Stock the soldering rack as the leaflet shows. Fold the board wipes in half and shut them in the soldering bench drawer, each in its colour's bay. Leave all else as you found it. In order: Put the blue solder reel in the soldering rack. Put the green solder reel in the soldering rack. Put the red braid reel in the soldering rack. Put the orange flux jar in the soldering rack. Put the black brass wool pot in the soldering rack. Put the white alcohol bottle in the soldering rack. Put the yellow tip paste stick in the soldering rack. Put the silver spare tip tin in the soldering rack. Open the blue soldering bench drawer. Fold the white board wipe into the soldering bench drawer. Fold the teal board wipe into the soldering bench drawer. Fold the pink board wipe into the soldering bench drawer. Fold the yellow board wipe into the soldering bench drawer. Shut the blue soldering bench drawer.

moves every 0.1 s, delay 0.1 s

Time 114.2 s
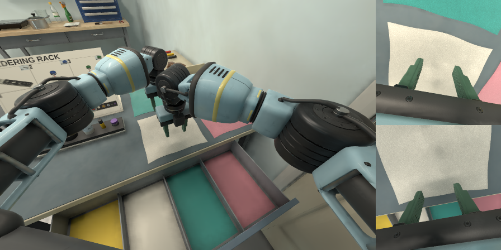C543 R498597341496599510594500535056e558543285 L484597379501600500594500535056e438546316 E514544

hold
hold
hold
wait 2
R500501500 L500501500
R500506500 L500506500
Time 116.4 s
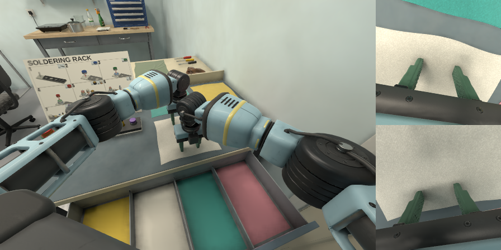C542 R503614340498600507596500527056e558552281 L492614379500600500596500527056e445555319 E517543

R500504500500500500493 L500505500500500500494
hold
hold
hold
R501504500499500500495 L500505500499500500494
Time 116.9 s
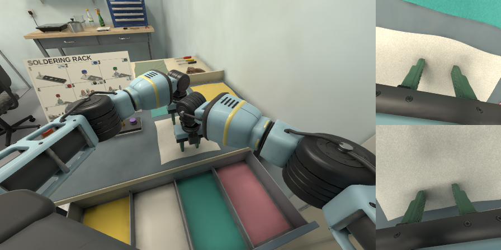C542 R503614340498600507596500527046e558552281 L492614379500600500596500527046e445555319 E517543

hold
hold
hold
R500503500500500500494 L500505500500500500495
hold
hold
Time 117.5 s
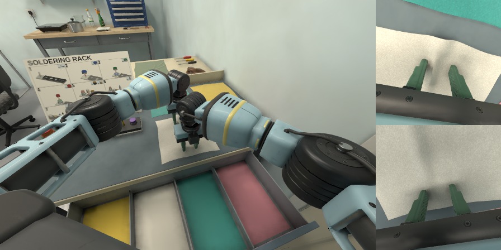C542 R503614340498600507596500527040e558552281 L492614379500600500596500527041e445555319 E517543

hold
R500503500500500500495 L500505500500500500493
hold
hold
hold
R501503501499500500494 L500505500499500500495
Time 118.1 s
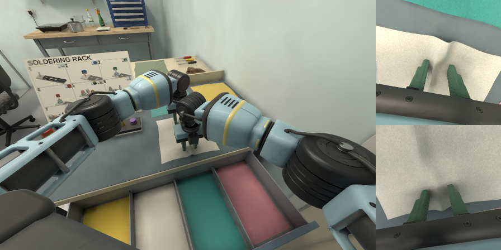C542 R503614340498600507596500527035e558552281 L492614379500600500596500527035e444555319 E517543

hold
L501504500
hold
R500503501500500500495 L500504500500500500494
hold
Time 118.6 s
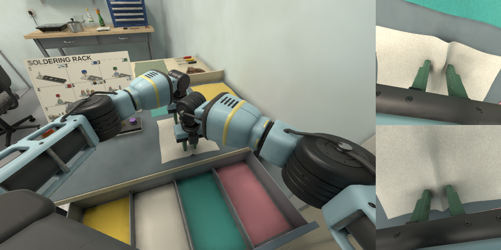C542 R503614340498600506596500527025e557552281 L492614379500600500596500527025e445555319 E517543

hold
hold
R500503500500501500494 L500504500500500500495
hold
hold
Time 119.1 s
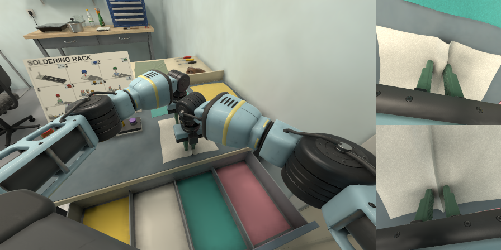C542 R503614340498600507596500527019e557552281 L492614379500600500596500527021e444555319 E517543

hold
R500503501500500500495 L500504500499500500494
hold
R501503500
L500504500500500500500
R501503501500500500495 L500504500500500500495
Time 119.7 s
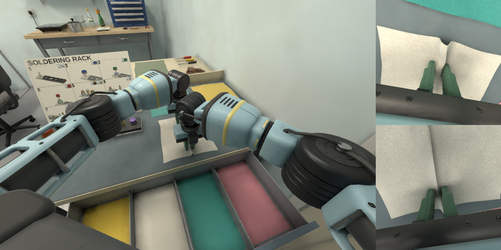C542 R503614340498600507596500527015e557552281 L492614379500600500596500527015e445555319 E517543

hold
hold
hold
R501503500500500500497 L500504500500500500494
hold
hold
